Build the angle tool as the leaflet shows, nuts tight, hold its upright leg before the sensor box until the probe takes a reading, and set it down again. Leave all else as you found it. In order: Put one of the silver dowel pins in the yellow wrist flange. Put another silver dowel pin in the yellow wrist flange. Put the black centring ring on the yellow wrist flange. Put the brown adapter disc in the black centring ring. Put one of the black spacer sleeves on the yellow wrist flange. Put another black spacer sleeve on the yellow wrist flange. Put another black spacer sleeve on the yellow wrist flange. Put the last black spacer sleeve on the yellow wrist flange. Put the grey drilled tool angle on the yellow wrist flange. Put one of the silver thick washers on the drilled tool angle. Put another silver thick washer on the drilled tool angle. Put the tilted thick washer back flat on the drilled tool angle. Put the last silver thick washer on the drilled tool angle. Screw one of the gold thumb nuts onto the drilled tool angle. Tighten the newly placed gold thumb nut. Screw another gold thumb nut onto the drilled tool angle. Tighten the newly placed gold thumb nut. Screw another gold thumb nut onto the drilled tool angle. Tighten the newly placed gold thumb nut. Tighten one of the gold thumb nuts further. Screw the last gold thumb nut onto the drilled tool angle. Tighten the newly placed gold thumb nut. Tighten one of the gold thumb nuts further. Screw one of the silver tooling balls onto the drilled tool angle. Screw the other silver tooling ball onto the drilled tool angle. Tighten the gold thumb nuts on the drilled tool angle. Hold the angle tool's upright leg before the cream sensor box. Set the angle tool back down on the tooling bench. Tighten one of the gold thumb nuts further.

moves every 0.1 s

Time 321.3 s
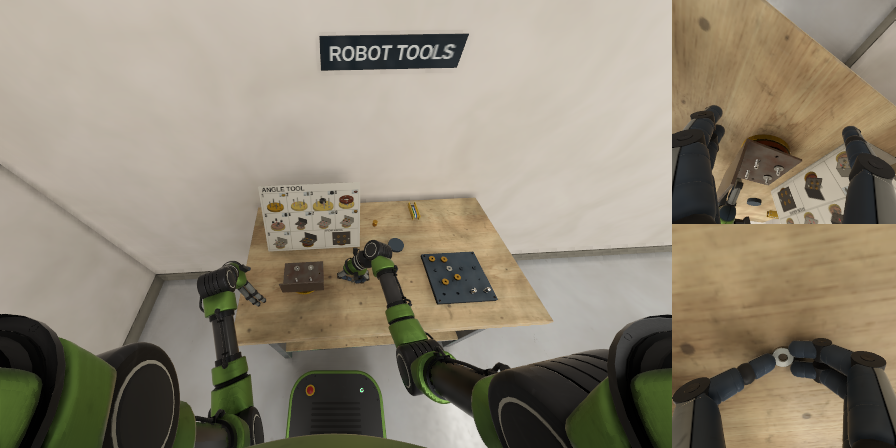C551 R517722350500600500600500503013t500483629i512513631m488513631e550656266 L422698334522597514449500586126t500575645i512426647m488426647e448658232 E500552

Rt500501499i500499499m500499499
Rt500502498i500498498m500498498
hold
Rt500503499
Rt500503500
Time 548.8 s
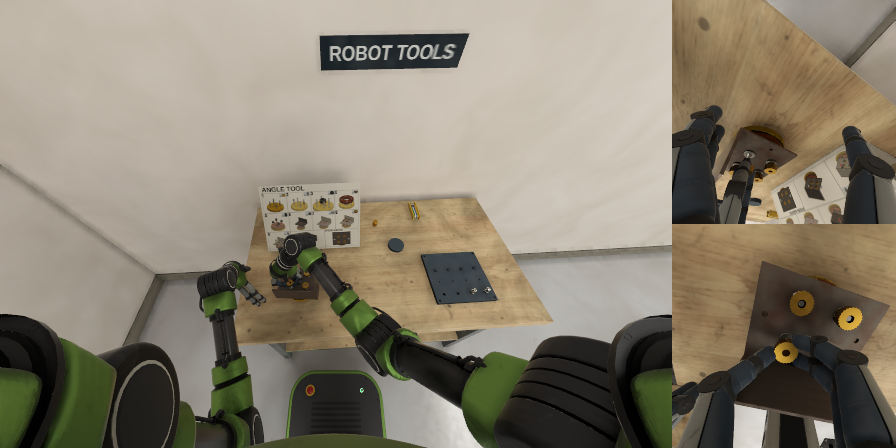C551 R455699337500600500594500534016t500483645i512517646m488515647e527648277 L422698334522597513449500586126t500575645i512426647m488426647e448658232 E500552

hold
R503500498
R503501498
R503502498
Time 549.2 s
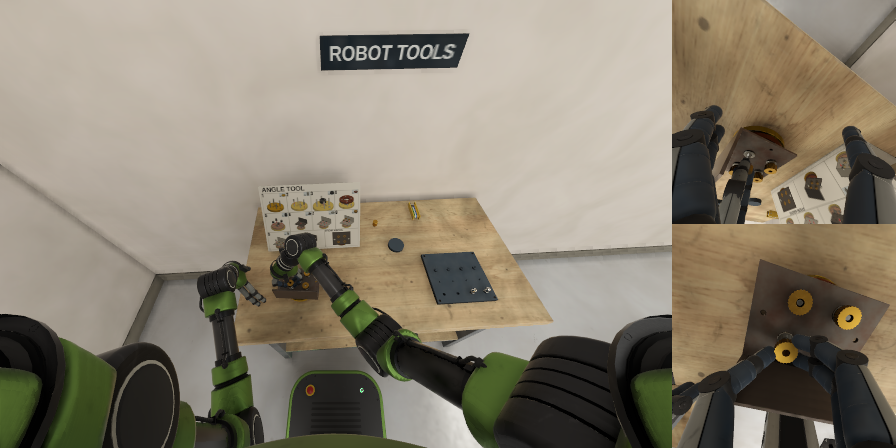C551 R455700337500600500594500534016t500483645i512517646m488515647e527648276 L422698334522597513449500586126t500575645i512426647m488426647e448658232 E500552

R502502499
R502502499
hold
hold
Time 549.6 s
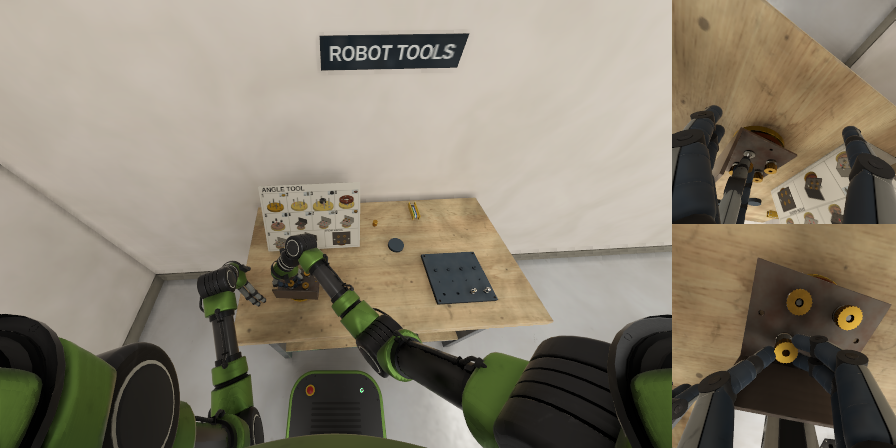C551 R456701337500600500594500534016t500483645i512517646m488515647e527648276 L422698334522597513449500586126t500575645i512426647m488426647e448658232 E500552

hold
hold
Rt500511496i500488495
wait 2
R500499499
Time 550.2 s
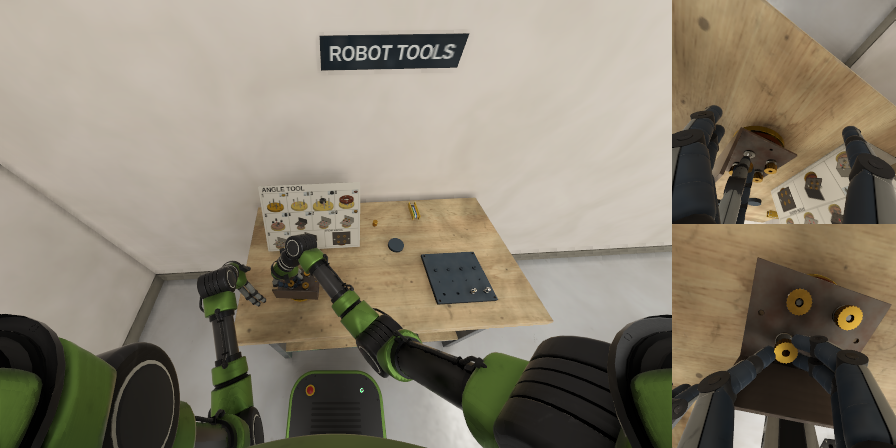C551 R456701337500600500594500534016t500483645i512517646m488515647e527649276 L422698334522597513449500586126t500575645i512426647m488426647e448658232 E500552

R499499499
hold
hold
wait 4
R502500500
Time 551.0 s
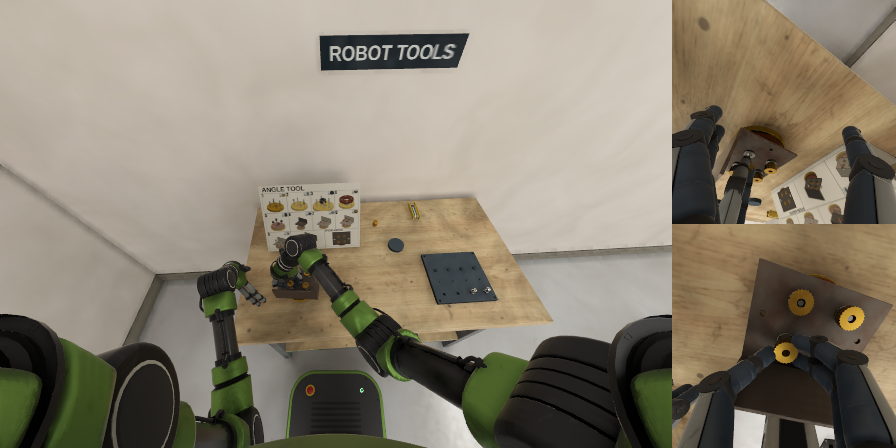C551 R455701337500600500594500534016t500483645i512517646m488515647e527648276 L422698334522597513449500586126t500575645i512426647m488426647e448658232 E500552

R502501500
R502503500
R501503499
R500504499
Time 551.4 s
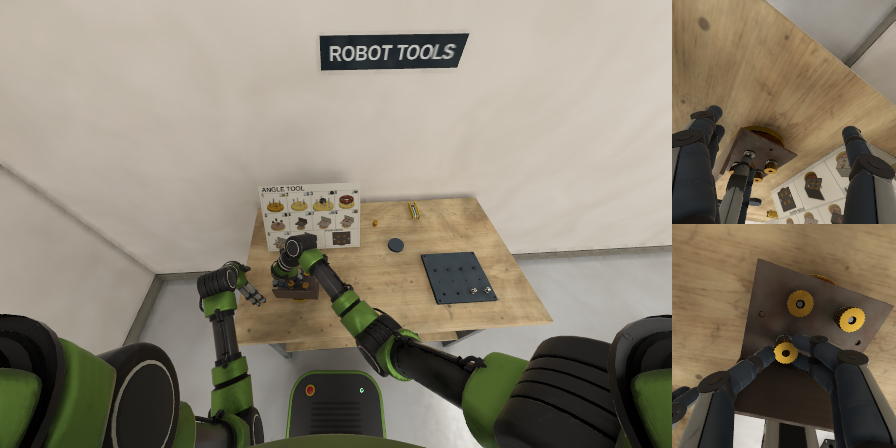C551 R455701337500600500594500534016t500483645i512517646m488515647e527648276 L422698334522597514449500586126t500575645i512426647m488426647e448658232 E500552

hold
R500503499
R501502499
hold
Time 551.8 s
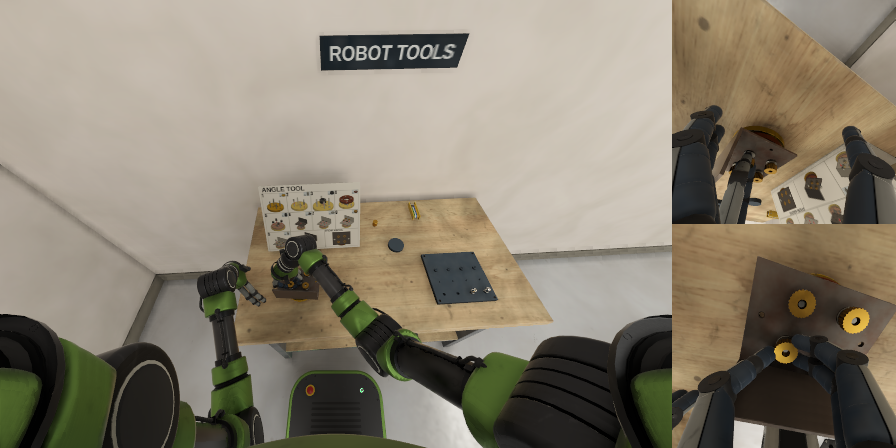C551 R455703337500600500594500534016t500483645i512517646m488515647e527648276 L422698334522597513449500586126t500575645i512426647m488426647e448658232 E500552

hold
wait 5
R501500500500501500500
R501500500500504500500
R501500501500508500500
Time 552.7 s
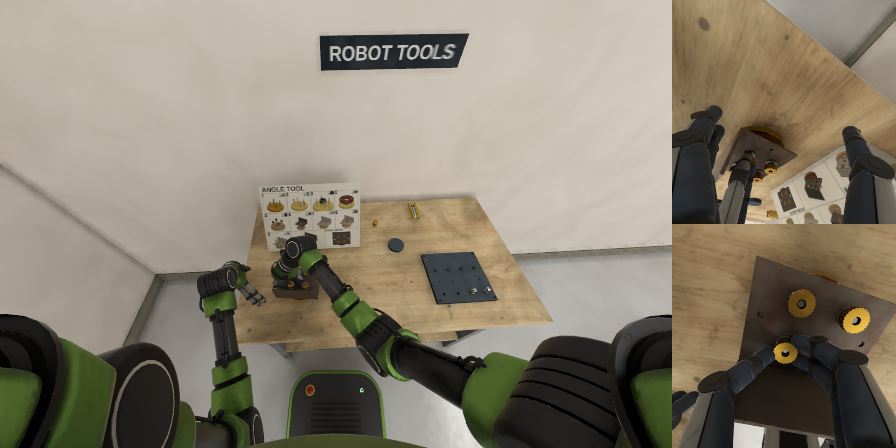C551 R455703337500600500594500533016t500483645i512516646m488515647e527648276 L422698334522597514449500586126t500575645i512426647m488426647e448658232 E500552

R500500501500514500500
R500500501500519500500
R500500501501524500500
R500499501501526501500
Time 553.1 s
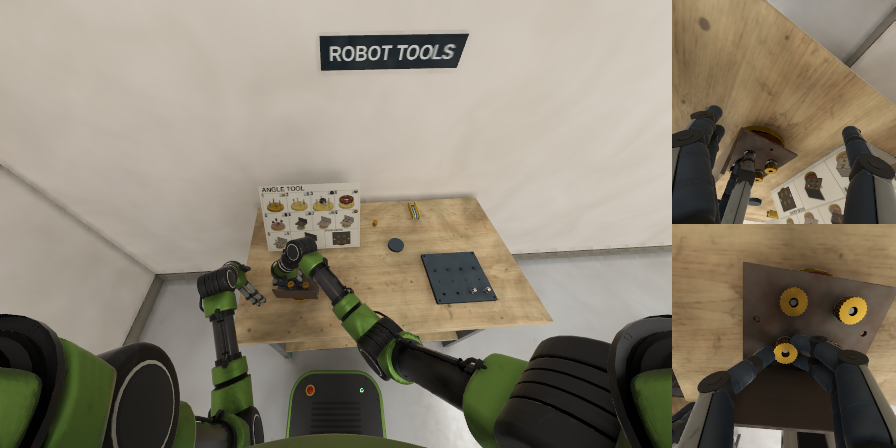C551 R455703337501600499599499516016t500483645i512516646m488515647e528649275 L422698335522597514449500586126t500575645i512426647m488426647e448658232 E500552

R500499501501527501500
R500499501501526501500
R500500501501522500500
R500500501501517500500
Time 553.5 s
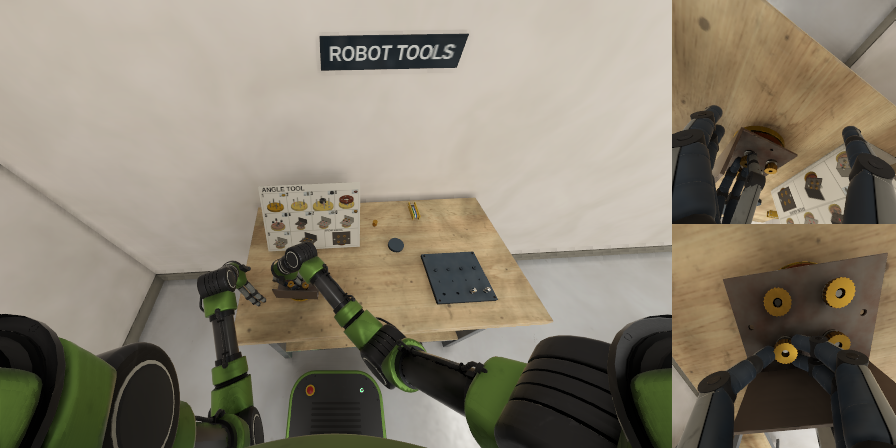C551 R455703337500600500600500492016t500483645i512516646m488515647e530651271 L422698335522597514449500586126t500575645i512426647m488426647e448658232 E500552

R501500501500511500500
hold
hold
hold
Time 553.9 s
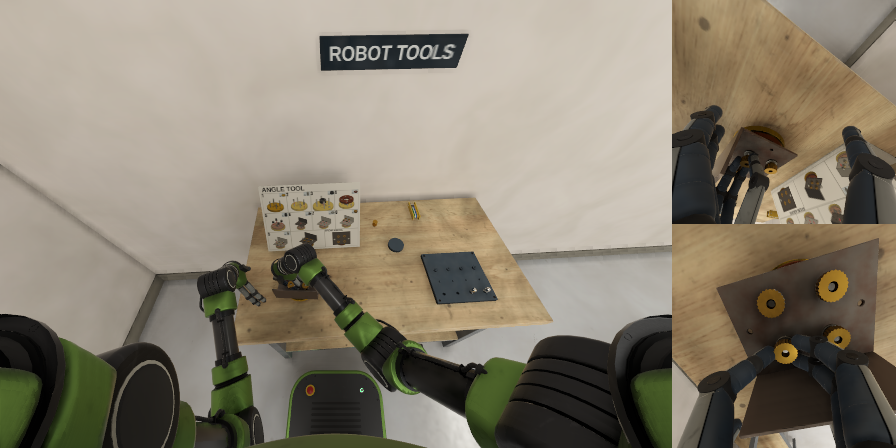C551 R455703337500600499598500480016t500483645i512516646m488515647e530652270 L422698335522597514449500586126t500575645i512426647m488426647e448658232 E500552

hold
R501499501t500506498i500495498m500495498
R501498500t500501500i500499500m500499500
R501494501501497500500t500498500i500501500m500501500
R501490501501493500500t500497500i500502500m500503500
R501486501501490500500t500496500i500503500m500504500
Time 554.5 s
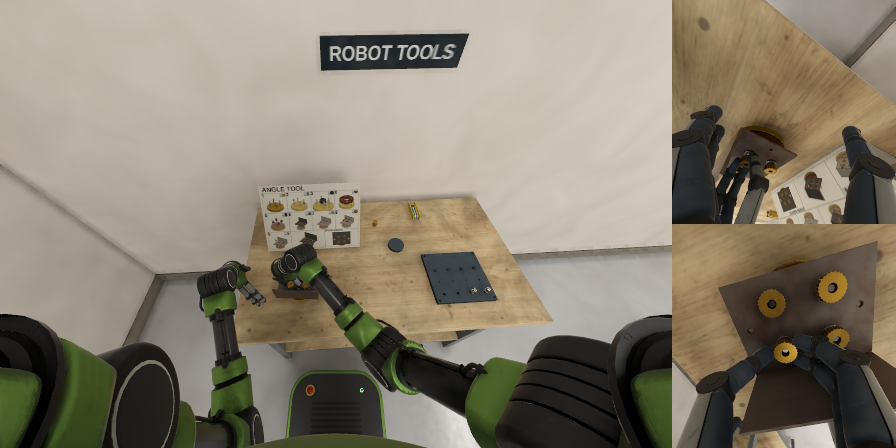C551 R455702337500600500598500482021t500480645i512518646m488518647e530652270 L422698335522597513449500586126t500575645i512426647m488426647e448658232 E500552

R501485500500489500500t500492500i500508500m500510499
R501489499500491500500t500491500i500509500m500513499
Rm500509499
Ri500504500m500504500
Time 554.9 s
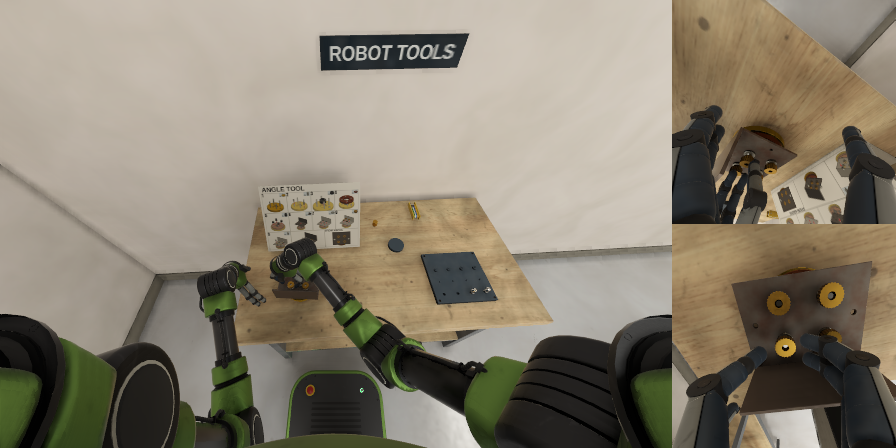C551 R455698338500600500600500492039t500472645i512527646m488529646e530651271 L422698334522597513449500586126t500575645i512426647m488426647e448658232 E500552

hold
hold
R506499499t500495500i500505500m500504500
R512499499500498500500t500487500i500514500m500512500
R521499499500496500500t500479500i500521500m500520500
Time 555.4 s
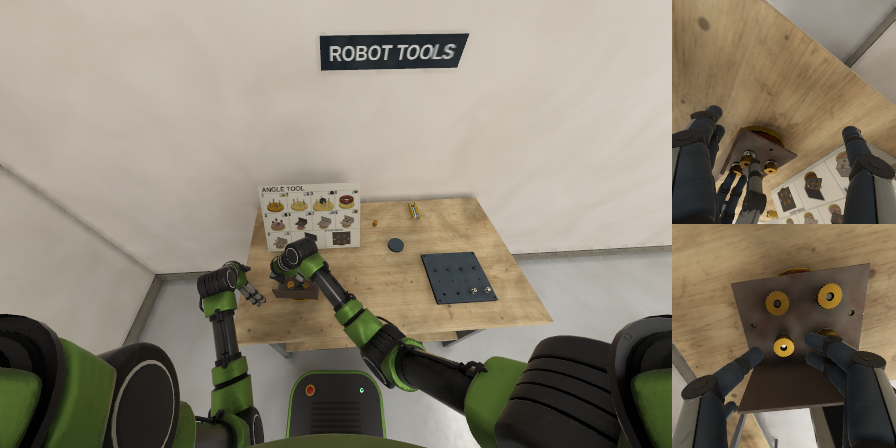C551 R456698338501600500600499493051t500465645i512533646m488534646e530651271 L422698334522597513449500586126t500575645i512426647m488426647e448658232 E500552

R528499499500494500500t500475500i500526500m500525500
R532500500500494500500t500474500i500526500m500526500
R533500500500493500500t500477501i500525500m500525500
R532500500500493500500t500486501i500517500m500517500
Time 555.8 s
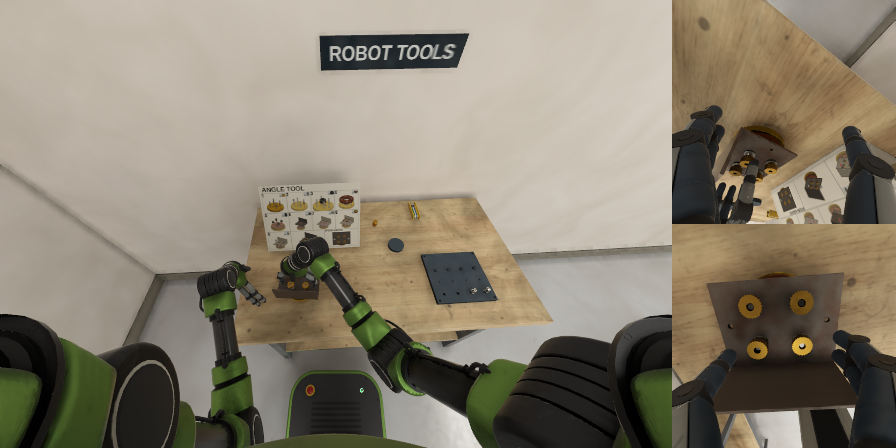C551 R465698338500600500600500499114t500434646i512565647m488565647e535653269 L422698334522597514449500586126t500575645i512426647m488426647e448658232 E500552

R531500499500494500500t500491499
R528501499500496500500m500502500
R524502499
R518503499
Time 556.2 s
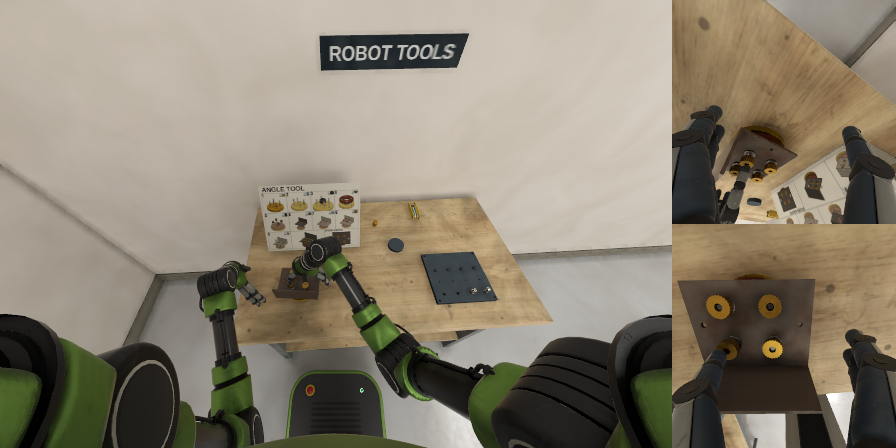C551 R474699338500600500600500505126t500425645i512574647m488574647e539654267 L422698334522597513449500586126t500575645i512426647m488426647e448658232 E500552

R514502500
hold
hold
R502500499
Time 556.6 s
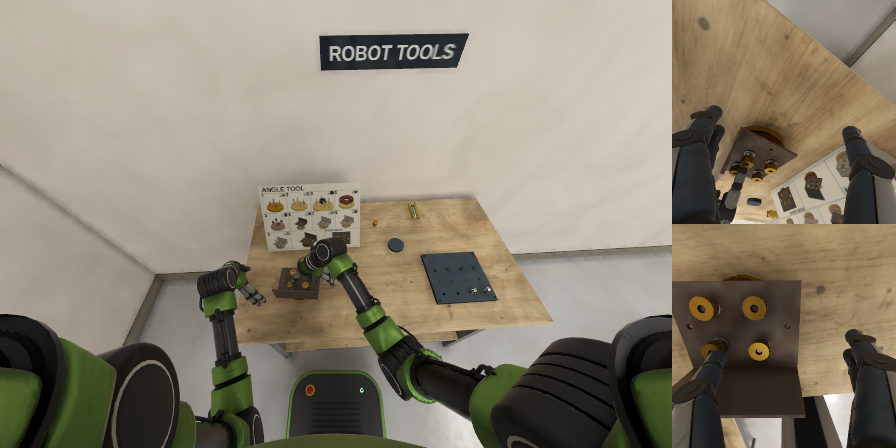C551 R477699338500600500600500505126t500425645i512574647m488574647e540655266 L422698334522597513449500586126t500575645i512426647m488426647e448658232 E500552

hold
hold
R501502499
R502504498
R502504497
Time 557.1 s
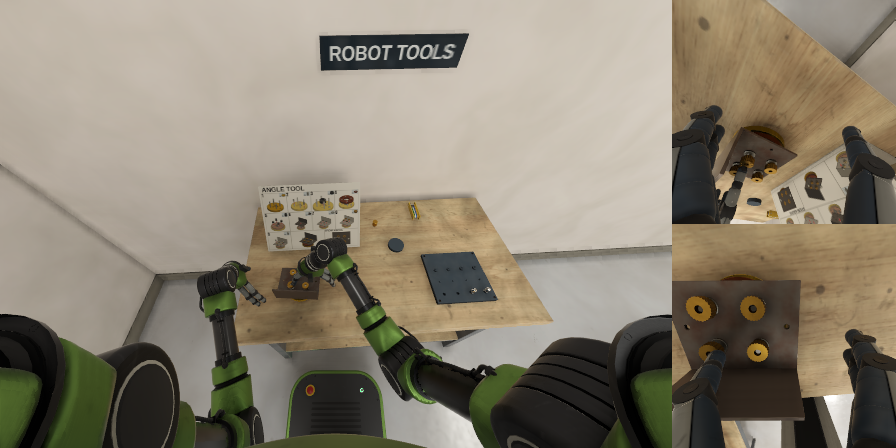C551 R478700338500600500600500505126t500425645i512574647m488574647e540655266 L422698334522597514449500586126t500575645i512426647m488426647e448658232 E500552

R502502494
R499501491
R496501488t500501501
R492500489
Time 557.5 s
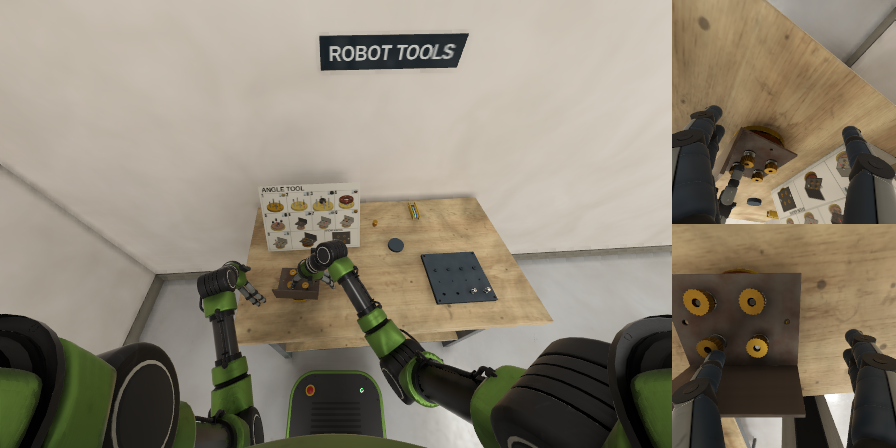C551 R477700336500600501600500505126t500425645i512574647m488574647e541655264 L422698334522597513449500586126t500575645i512426647m488426647e448658232 E500552

R488501491
R486501495
R485502501
R486501506
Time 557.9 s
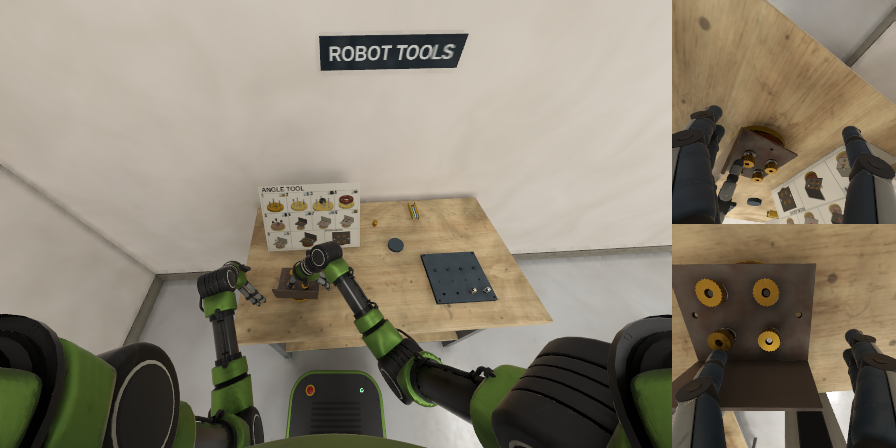C551 R473700335499600500600501505126t500426646i512574647m488574647e540655265 L422698335522597514449500586126t500575645i512426647m488426647e448658232 E500552

R489501511
R494500514
R499499516500500499500
R505499516
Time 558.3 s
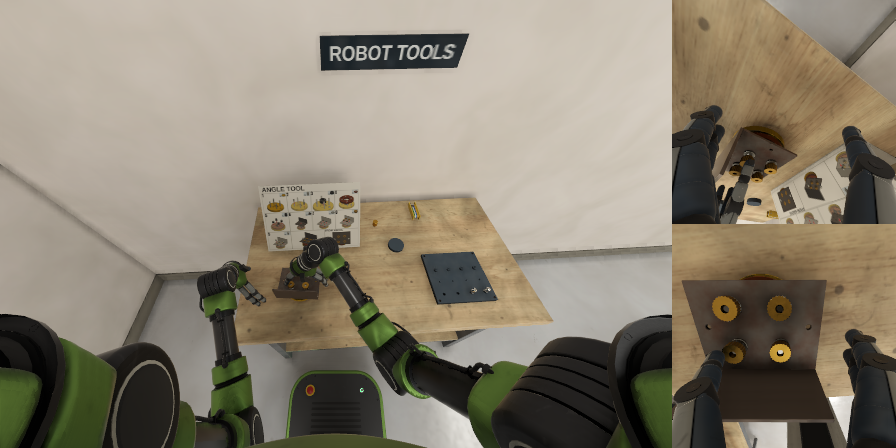C551 R471700339500600500600500505126t500424645i512574647m488574647e537654268 L422698335522597513449500586126t500575645i512426647m488426647e448658232 E500552

R510500513
R513501508
R515501503
R516501497t500503501
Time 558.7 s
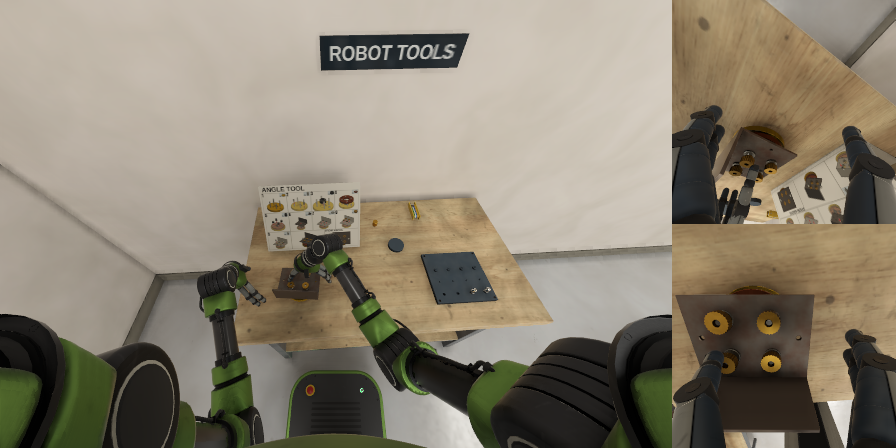C551 R474700342500600500600500505126t500423645i512574647m488574647e538653270 L422698334522597513449500586126t500575645i512426647m488426647e448658232 E500552

R516500492
R513500488
R510501484t500504501
R504501483
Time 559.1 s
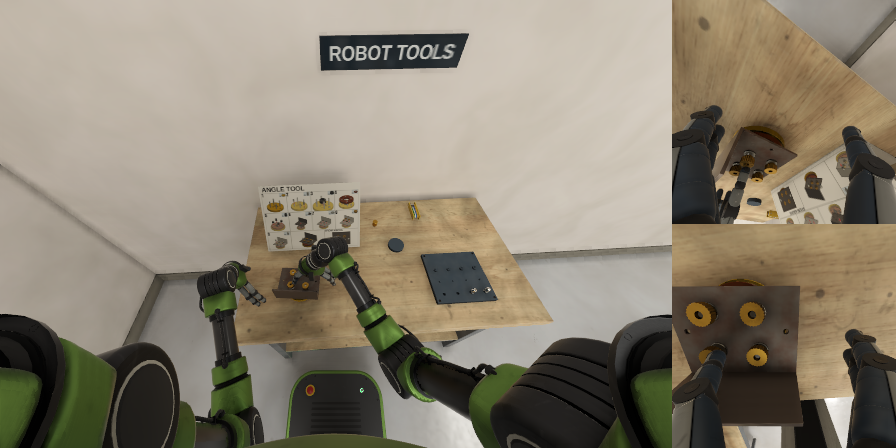C551 R478700339499600500600500505126t500426646i512574647m488574647e540655267 L422698334522597513449500586126t500575645i512426647m488426647e448658232 E500552

R499501482
R493501484
R489501487t500499500
R486501492
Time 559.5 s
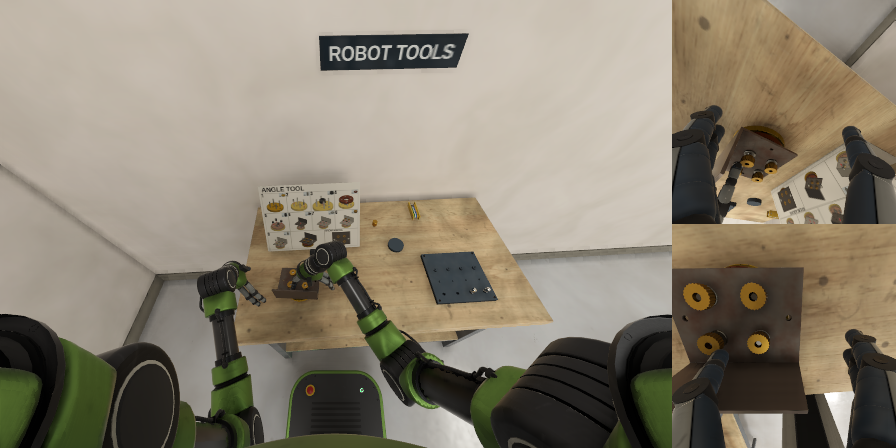C551 R476700335499600501600500505126t500428646i512574647m488574647e541656264 L422698334522597514449500586126t500575645i512426647m488426647e448658232 E500552

R485501497t500497500
R485501503
R487500508t500497499
R490500513t500497499
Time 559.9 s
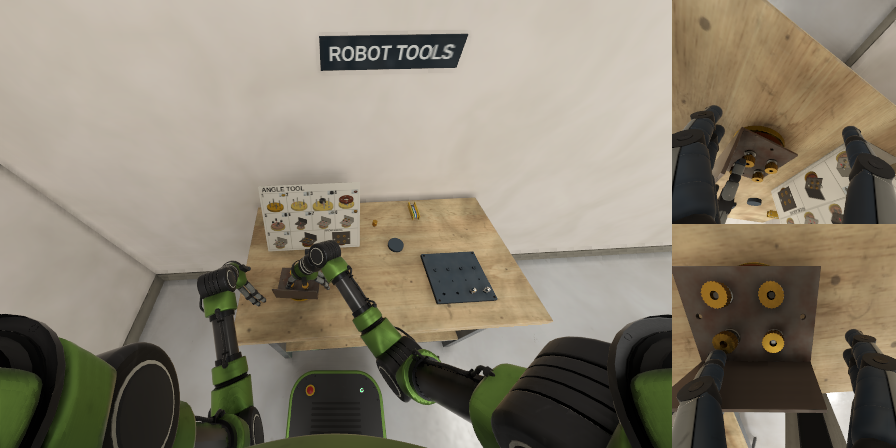C551 R472700336499600500600501505126t500425646i512574647m488574647e539655266 L422698335522597514449500586126t500575645i512426647m488426647e448658232 E500552

R494500514
R500500514
R505500513t500502500
R510500510
